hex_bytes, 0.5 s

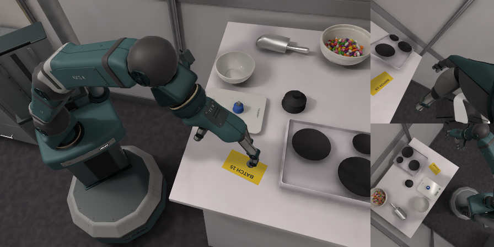R 28 505 277, 0 100 0, 89 0 -46, 96, tips 15 -12 123, 21 106 124, 4 106 125. Camera 1711, -8 83 56, 100 10 0

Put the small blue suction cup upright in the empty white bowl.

8DD7DA8A67648FA8FF3AB8028D78147FF72A817800743801
